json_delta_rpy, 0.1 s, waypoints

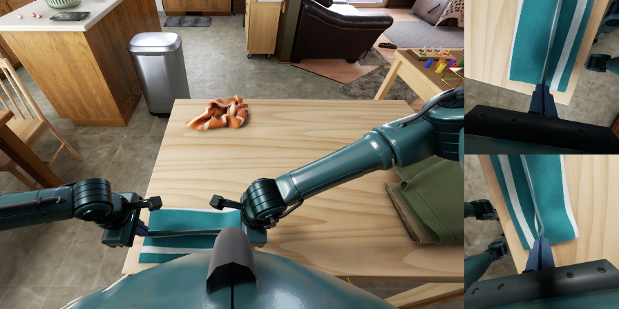R 345 -31 872, 14 14 -98, 99 -1 14, 3. L 345 231 870, 14 -9 -99, -99 0 -14, 2. Base. Head 0 48. Camera 108 0 1426, 67 0 -74, 0 -100 0

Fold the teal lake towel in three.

{"right": {"position": {"x": -36.3, "y": -0.3, "z": -28.6}, "rotation": {"roll": -0.1, "pitch": -3.5, "yaw": 0.0}, "grip": 0.00}, "left": {"position": {"x": -35.9, "y": -0.5, "z": -27.7}, "rotation": {"roll": -0.1, "pitch": -3.6, "yaw": 0.0}, "grip": 0.00}, "base": {"forward": 0.0, "left": 0.1, "turn_left": 0.0}, "head": {"pan": 0.8, "tilt": -0.5}}
